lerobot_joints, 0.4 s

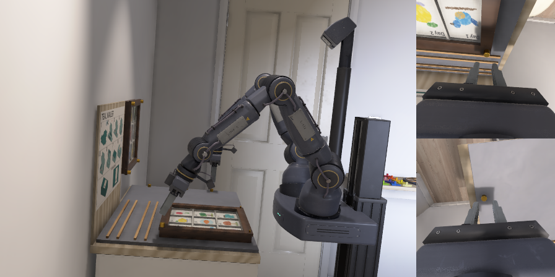R joints -3 27 -27 107 -9 41 -15, 420 -344 915, 1 1 -100, -2 100 1, 30. L joints -8 38 -27 91 7 23 -20, 600 310 942, 45 0 -90, -1 100 0, 28. Torso joints 536. Base. Camera 521 1636 1332, -3 -99 -11, -100 2 8
{"right_j1.pos": -2.5, "right_j2.pos": 27.1, "right_j3.pos": -26.6, "right_j4.pos": 106.9, "right_j5.pos": -9.1, "right_j6.pos": 41.4, "right_j7.pos": -15.4, "right_grip.pos": 27, "left_j1.pos": -7.7, "left_j2.pos": 38.0, "left_j3.pos": -26.8, "left_j4.pos": 91.3, "left_j5.pos": 7.2, "left_j6.pos": 23.3, "left_j7.pos": -19.6, "left_grip.pos": 25, "t1.pos": 535.8, "forward.pos": 0.0, "left.pos": 0.0, "turn_left.pos": 0.0}

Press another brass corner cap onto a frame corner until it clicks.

{"right_j1.pos": 0.5, "right_j2.pos": 30.9, "right_j3.pos": -25.7, "right_j4.pos": 107.0, "right_j5.pos": -8.1, "right_j6.pos": 36.8, "right_j7.pos": -17.0, "right_grip.pos": 27, "left_j1.pos": -7.7, "left_j2.pos": 38.0, "left_j3.pos": -26.8, "left_j4.pos": 91.4, "left_j5.pos": 7.2, "left_j6.pos": 23.3, "left_j7.pos": -19.6, "left_grip.pos": 25, "t1.pos": 535.8, "forward.pos": -0.1, "left.pos": 0.0, "turn_left.pos": 0.0}
